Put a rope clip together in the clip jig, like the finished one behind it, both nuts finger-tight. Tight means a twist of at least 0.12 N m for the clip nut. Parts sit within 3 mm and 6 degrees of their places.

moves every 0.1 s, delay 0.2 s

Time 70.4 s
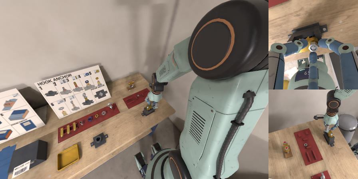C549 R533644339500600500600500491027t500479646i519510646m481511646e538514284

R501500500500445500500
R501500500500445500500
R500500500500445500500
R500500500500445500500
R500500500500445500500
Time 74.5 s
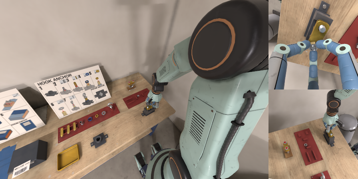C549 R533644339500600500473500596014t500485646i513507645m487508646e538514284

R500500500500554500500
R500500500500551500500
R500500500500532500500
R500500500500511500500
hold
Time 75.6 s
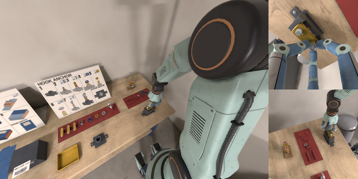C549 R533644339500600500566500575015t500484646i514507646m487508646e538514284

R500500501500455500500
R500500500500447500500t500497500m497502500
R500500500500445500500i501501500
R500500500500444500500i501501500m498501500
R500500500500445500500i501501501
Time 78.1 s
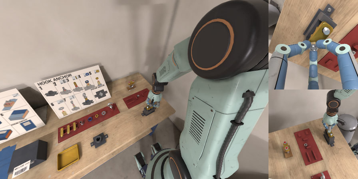C549 R533644339500600500453500588013t500486646i514507646m488508646e538514285

R500500500500541500500
R500500500500527500500
R500499500500521500500
R500499500500520500500
R500499500500519500500
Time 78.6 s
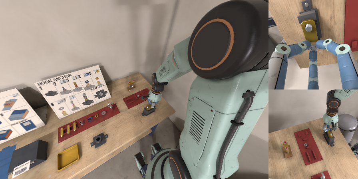C549 R533644339500600500527500596013t500486646i513507646m488507646e538514285

R500500500500519500500
R500500500500520500500
R500499500500520500500
R500499500500519500500
R500499500500519500500
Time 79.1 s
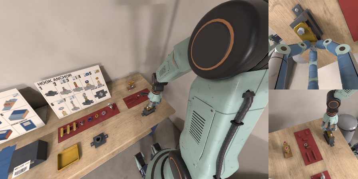C549 R533644339500600500561500579013t500486646i513507646m488507646e538514285

R500499500500520500500
R500499500500520500500
R500500500500519500500
R500500500500520500500
R500500500500520500500
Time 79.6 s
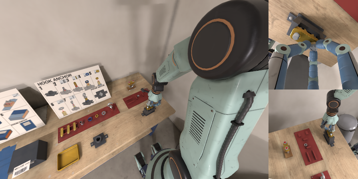C549 R533644339500600500586500552013t500486646i514507646m488508646e538514284

R500500500500520500500t500517491m519485486
R500500501500520500500
R500500501501519500500i476492486m517484487
R500500501501514500500
R500499500500509500500i475494486m516482487
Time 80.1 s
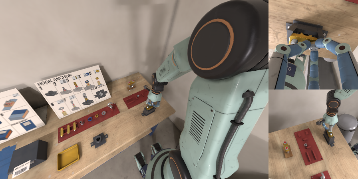C549 R533644339500600500599500513014t500486646i515505646m489509646e538514285

R500499500500507500500
R500500501500507500500
R500500500500499500500
Rt501517491i474495486m516481487
hold
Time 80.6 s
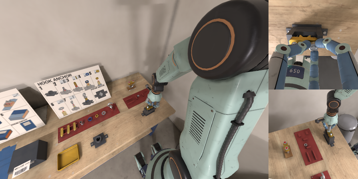C549 R533644339500600500600500504013t500486646i515505646m489509646e538514284

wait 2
Rt501514493i480493489m515486489
Rt500505498i492498497m505494497
Rt500499500i501500500m499500500
Rt500497500i502502500m497501500
Rt500495500i503503500m496502500
Rt500494500i503504500m494502500
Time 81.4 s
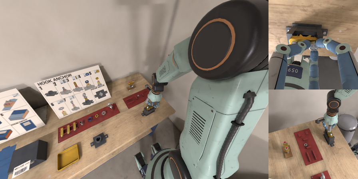C549 R533644339500600500600500505016t500485647i516506646m488510646e538514284

Ri502504500m495501500
Rt500498500
R500499500i500501500
R499490502500495500500
R496482506500488500500
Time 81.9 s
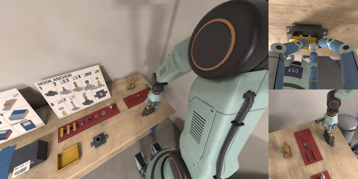C549 R533644339500600500600500505028t500478647i519511646m482512646e538514284

R489487516500474500500
R481498527500459500500
R476506533499452500500
R474508535500450500500
R474510536500450500500
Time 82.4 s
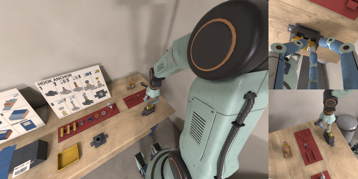C549 R528639346500600500591500542028t500478647i519511646m481512646e537514286

R475513536500450500500
R475520535500451501500
R475525533501454501500
R479523526501463501500
R485518519501472501500
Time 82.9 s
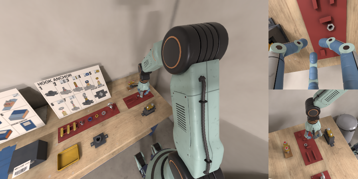C549 R513648367501600499510501599028t500478647i519511646m481512646e529529306

R493509511501485501500
R498503504
hold
hold
R501508500t500498500i501501500m498500500
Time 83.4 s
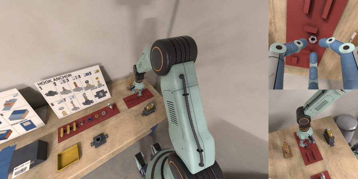C549 R508654374500600500476500597028t500478647i519511646m481512646e526534312

R501517500
R501518500500500499500t500499500
R501515500
R500512501
R500509501
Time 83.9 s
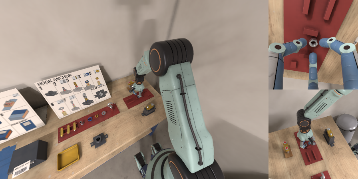C549 R508659374500600500476500597031t500476647i520511646m480511646e526536314

R500505500
hold
hold
Rt500505500i497498500m503498500
hold
R501496500500498500500i497498500
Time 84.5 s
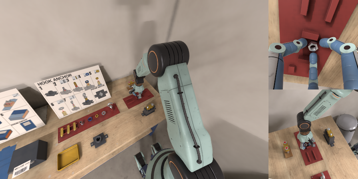C549 R508663374501600500476500597029t500478647i520511646m480512646e525539316

R501487500500496501500t500505500i496498500m503498500
R502480496500487501500t500504500m503498500
R503478490500473500500i496498500m503498500
R505478485500460500500m503498500
R507476482500452500500t500505498i495497498m505497498
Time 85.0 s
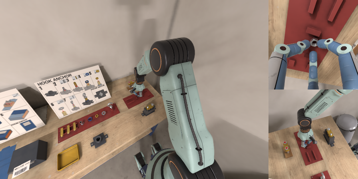C549 R509657373500600500462500592018t500485646i515509646m484509646e526535313

R508476480500449500500t500501500i499499500m502499500
R508477480500448500500t500504499i495497498m505497498
R507479479499447499500t500498501i502501501m498501501
R507482476499447499500t500498501i501501501m499501501
R508486474500448500500
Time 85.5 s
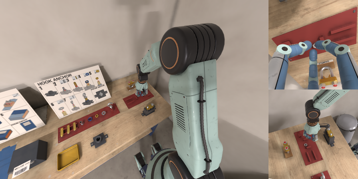C549 R513643362499600500401499515008t500488646i510506645m489506645e531523299

R509489472500448500500
R510492470499448499500
R510495470499448499500
R510497470500448500500
R511497470500450500500
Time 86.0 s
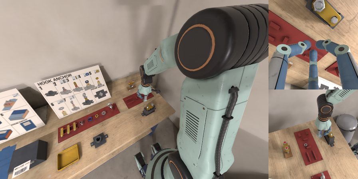C549 R517638348500600500427500432013t500486647i512507646m487508646e534516288

R510497473499456500500
R508498480499467499500
R505499487499478499500
R502500495500490500500
hold
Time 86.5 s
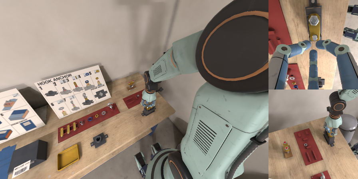C549 R522637333500600500499500400013t500486647i512507646m487508646e537511276

hold
hold
R495503513500509500500t500492500i507503500m494503500
R490506527500518500500
R486509539499525500500t500494500
R484510546500530500500
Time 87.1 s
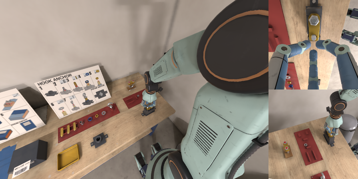C549 R521637337500600500492500400019t500482647i515509646m485509646e536513281

R482513549501533500500
R481516550501533501500
R483521546501530501500
R485525540501526500500
R489524530501519500500
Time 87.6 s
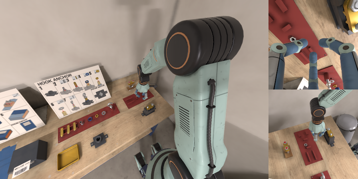C549 R513643360500600499444499417027t500478647i519510646m482511646e531522298

R493519521501513500500
R496511511501508500500
hold
hold
hold
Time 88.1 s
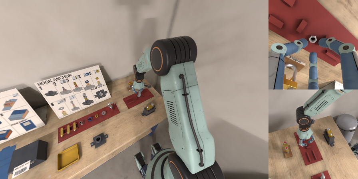C548 R508655375500600499420500441027t500478647i519510646m482511646e527535312

R500508500500496501500
R500516500500493501500
R500517500500493500500
R500514500500496500500
R500511500501498500500
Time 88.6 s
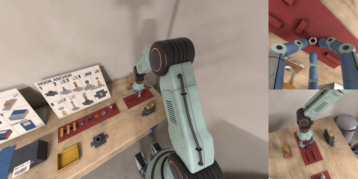C549 R508658374499600500423499436027t500478647i519510646m482511646e526536314

R501509500
R501505500
R500502500
hold
hold
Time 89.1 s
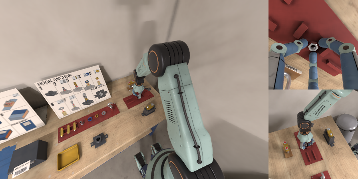C549 R508663374500600500425500433027t500479647i519510646m482511646e525538316

R500501500499504500500t500505500i496498500m504498500
R500501500499509500500
R501501500499510500500t500505500i496498500m504498500
R501501500500508500500t500504500i496498500m504498500
Rt500504499i495498498m505497498
Rt500507497i490495495m509494495
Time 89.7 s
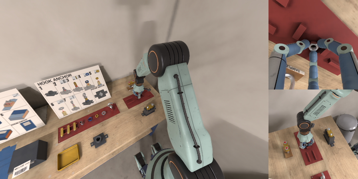C549 R508663375500600500418500442018t500484647i516509647m485509646e525539316

Rt500510494i487493492m513492492
hold
Ri488493494
Rt500509496
hold
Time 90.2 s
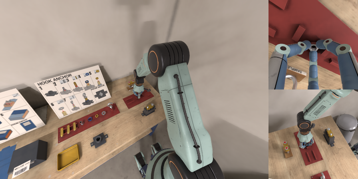C549 R508663374500600500417500444014t500486645i514507645m487508646e525539316

hold
R500496500
R500491499
R501487499
R501487500
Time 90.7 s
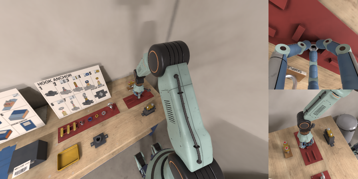C548 R509664375500600500417500444014t500485646i514507646m487508645e526539316

R500492500
R500498500
R500500500
hold
R500499499
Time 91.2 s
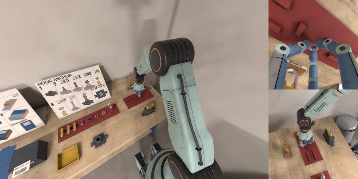C549 R508658374500600500417500444014t500485646i514507646m487508645e526536313

R502491493500494500500
R504482486500487500500
R506473480500480500500
R508469475499475500500
R510468470499472500500
R512472465500471500500
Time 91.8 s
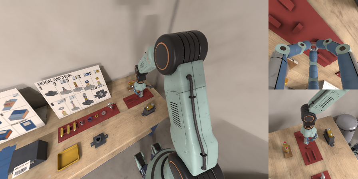C549 R510649367500600500432500426014t500485646i514507646m487508645e528529307

R515480460500473499500
R517487457499476499500
R516492457499477500500
R515495459499479500500
R512497467499483499500
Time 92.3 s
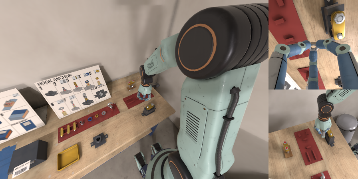C549 R518637347500600500476500403014t500485646i514507646m487508645e534516288

R508498476499488499500m511493494
R504499487499494500500
hold
hold
hold
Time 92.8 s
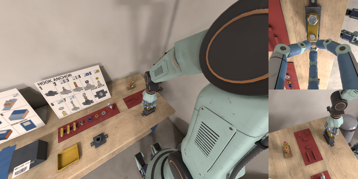C549 R523636333500600500499500400014t500485646i514507646m487508645e538510275

R501501500
R501502501
R502504501
R502505502
R502506502
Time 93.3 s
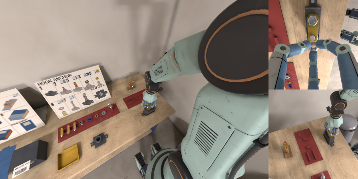C549 R523637333500600499499499400014t500485646i514507646m487508645e537511276

R501505502
R501505501501500500500
R501505501
R500506500
R500506500
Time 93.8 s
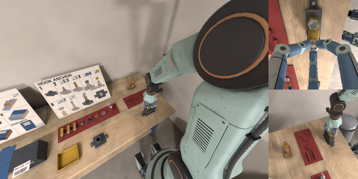C549 R524640334500600500499500400014t500485646i514507646m487508645e537512278

R500506500
R500504500
R500500500
hold
hold
hold
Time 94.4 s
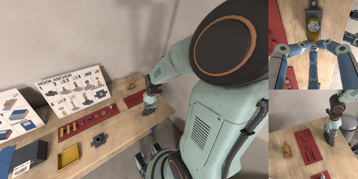C549 R524642334500600500499500400014t500485646i514507646m487508646e537512280

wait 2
R500501501500505500500
R500501501500513500500
R500501500500523501500
R500501500500533501500
R500501500500544500500
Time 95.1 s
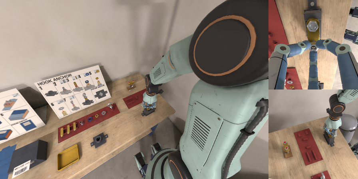C549 R524642335500600500490500400014t500486646i514507646m487508646e537512280

R500501500500552500500
R500501500500555500500
R501501500500555500500
R501501500500556500500
R500501500500555500500
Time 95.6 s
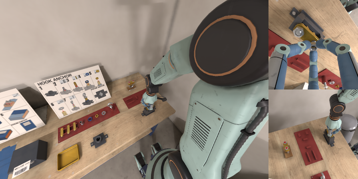C549 R524642334500600500420500440014t500486646i514507646m487508646e537512280

R500501500500556501500
R500501500500555501500
R501501500500555500500m510492494
R500502500500555500500
R500502500500555500500
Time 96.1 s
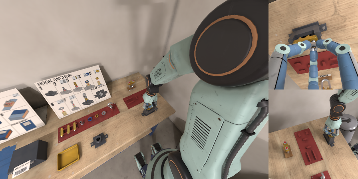C549 R524642334500600501408499540014t500486646i514507646m487508645e537512280

R500501500500555500500
R500501500500555500500i487495493
R500502500500556501500
R500502500500555501500
R500501500500555500500
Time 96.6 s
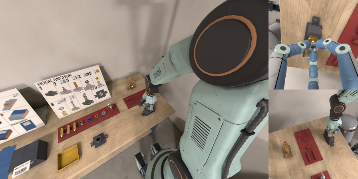C549 R524642334501600500498500600014t500486646i514507646m487508645e537512280

R500501500500555500500
R500502500500555500500
R500502500500555500500
R500502500500556500500
R500502500500556500500
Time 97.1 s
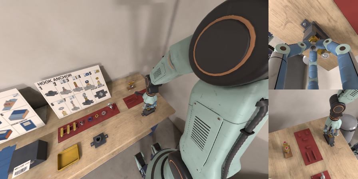C548 R525643334500600500579500561014t500486646i514507645m487507645e537514281

R500502500500555500500
R501502500500555500500
R501502500500555500500
R501502500500555500500
R501502500500551500500
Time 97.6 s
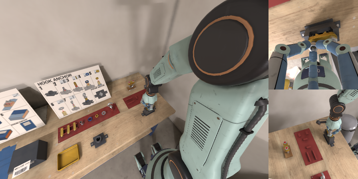C549 R524642334500600500592500462014t500485646i513507645m487507645e537512281

R500502500500532500500i489494494
R500502500500512500500
hold
hold
R500500500
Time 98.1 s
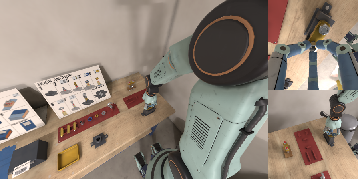C549 R524643334500600500546500411014t500486646i513507645m487507645e537512281

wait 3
Rt500508496i491495495m509494495
R501501500t500503498i496498498m504497498
R501502500499499499500t500499500i501500500m499500500
R500502500499497499500t500497500i502501500m498501500
R500501500500484500500t500496500i504502500m497502500
R500501500500469500500i503502500
